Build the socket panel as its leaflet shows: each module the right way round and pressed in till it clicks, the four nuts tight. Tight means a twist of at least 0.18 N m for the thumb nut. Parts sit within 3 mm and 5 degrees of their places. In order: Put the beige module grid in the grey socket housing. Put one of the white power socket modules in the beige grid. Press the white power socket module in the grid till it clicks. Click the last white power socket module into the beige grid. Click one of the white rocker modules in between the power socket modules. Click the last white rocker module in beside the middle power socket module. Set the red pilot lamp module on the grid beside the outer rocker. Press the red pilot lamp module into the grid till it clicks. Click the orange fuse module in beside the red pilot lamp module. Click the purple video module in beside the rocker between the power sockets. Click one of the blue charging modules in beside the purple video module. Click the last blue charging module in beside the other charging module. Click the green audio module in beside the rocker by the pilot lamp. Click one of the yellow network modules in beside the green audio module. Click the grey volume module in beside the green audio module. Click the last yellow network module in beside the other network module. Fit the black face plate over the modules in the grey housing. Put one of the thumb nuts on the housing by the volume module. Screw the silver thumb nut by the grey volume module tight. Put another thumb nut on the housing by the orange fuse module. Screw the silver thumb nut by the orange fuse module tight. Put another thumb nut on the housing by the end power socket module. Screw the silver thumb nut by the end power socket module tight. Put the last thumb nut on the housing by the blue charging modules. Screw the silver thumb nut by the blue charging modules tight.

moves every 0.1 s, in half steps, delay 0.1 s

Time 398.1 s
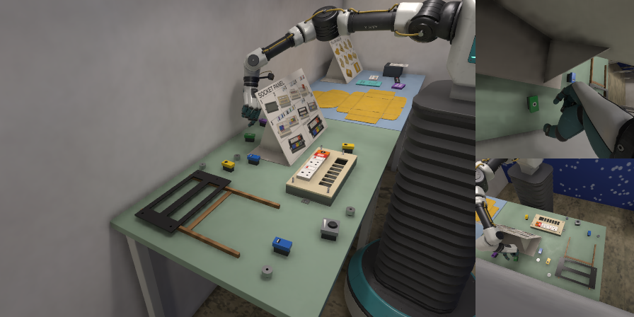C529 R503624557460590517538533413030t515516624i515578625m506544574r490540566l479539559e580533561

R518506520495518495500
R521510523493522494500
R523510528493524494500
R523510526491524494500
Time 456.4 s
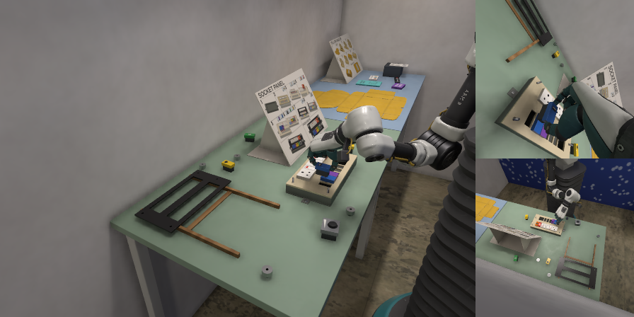C529 R559625456518593532416498554024t516519624i515573625m506545563r490543556l478542551e640611451

R508528490
R505524495
R503518497
hold
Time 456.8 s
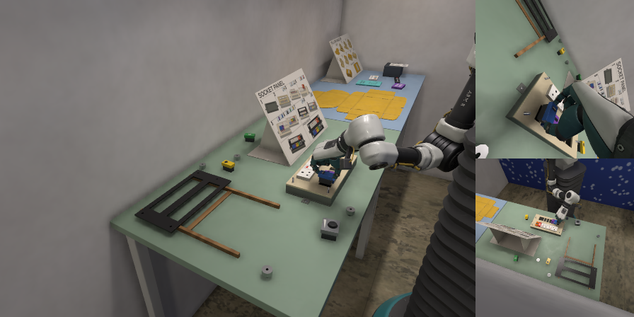C529 R561630454519593530416499555024t516519624i515573625m506545563r490543556l478542551e643612450

R500502498
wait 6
R498498498
hold
hold
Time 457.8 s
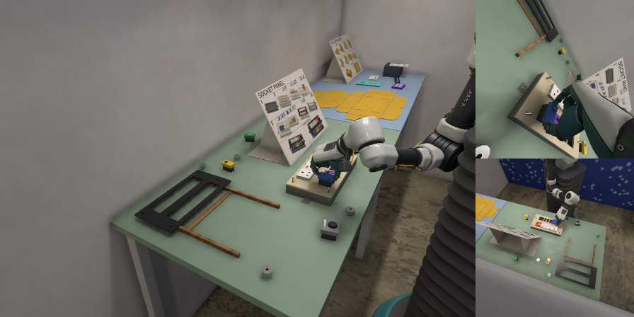C529 R561631454519593530416499555024t516519624i515573625m506545563r490543556l478542551e644612450

hold
R502496498
R502496500498500500500
R503498503498498500500
R503498503498498500500
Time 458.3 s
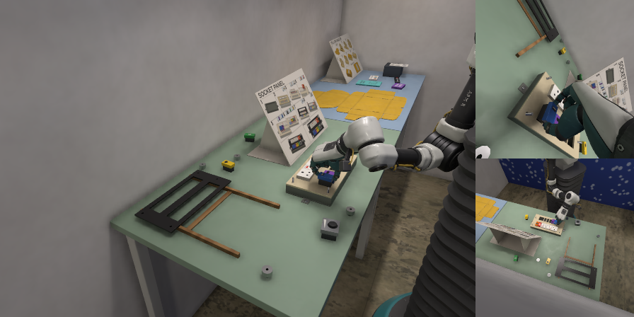C529 R561631454519594530416500555024t516519624i515573625m506545563r490543556l478542551e644612450

R503498503
hold
hold
hold
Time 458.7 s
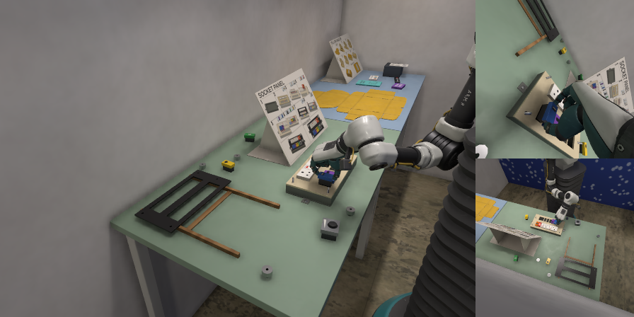C529 R561632455519594529416500554024t516519624i515573625m506545563r490543556l478542551e644612451

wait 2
R503498497
hold
R502500498
hold
R500502500
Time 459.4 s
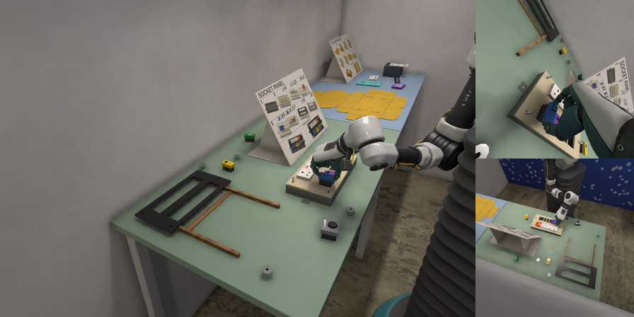C529 R561632455519594529416500554024t516519624i515573625m506545563r490543556l478542551e644612451

R500504498
R500506498
R502504498
R502504498
